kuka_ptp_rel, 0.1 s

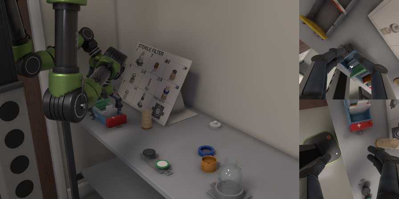R joints -27 -22 123 32 -111 48, 283 -46 921, 25 20 -95, 93 -32 18, 90, tips 0 -54 145, 12 53 147, -12 53 147. L joints 12 -1 103 34 -89 112, 472 250 907, -5 5 -100, 51 -86 -7, 21, tips 0 19 145, 12 -19 147, -12 -18 147. Torso joints 737. Base. Camera -499 -1122 1532, 63 67 -39, 72 -70 -3

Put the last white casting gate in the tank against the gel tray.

R: GRIP(90.7)
L: PTP_REL {A1 1.00, A2 1.19, A3 -1.37, A4 -1.63, A5 2.90, A6 4.51}
L: GRIP(21.3)
